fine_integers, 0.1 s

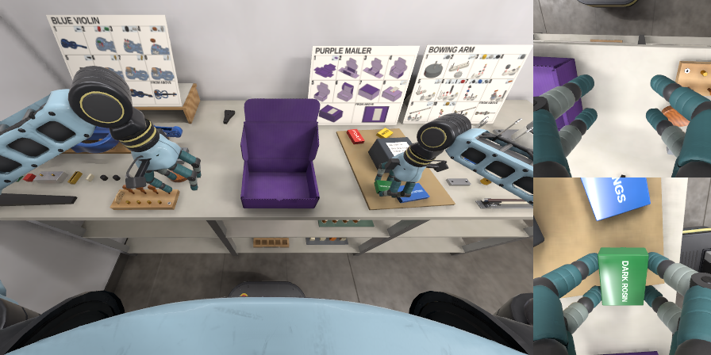R 427 -382 60, 0 0 -100, -99 10 0, 36, tips 18 -25 131, 19 27 131, -19 27 131, -19 -26 131. L 370 208 176, 0 -13 -99, 0 99 -13, 50, tips 19 33 131, 19 -33 131, -19 -33 131, -19 33 131. Base. Head 0 55. Camera 125 -1 541, 57 0 -82, 0 -100 0
42666,-38174,6013,21034,-23328,36,3610,1839,-2511,13056,1857,2719,13097,-1857,2673,13101,-1857,-2567,13094,36955,20833,17600,21,-31338,2095,5018,1885,3327,13129,1857,-3312,13085,-1857,-3332,13081,-1857,3267,13106,0,0,0,14,9591

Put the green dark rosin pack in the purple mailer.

42666,-38145,10069,21030,-23310,-12,2149,1838,-1035,12611,1857,389,12329,-1857,381,12329,-1857,-295,12337,36956,20838,17600,22,-31341,2103,5027,1881,3323,13133,1857,-3378,13163,-1857,-3280,13116,-1857,3302,13110,-2,-3,-3,19,9587
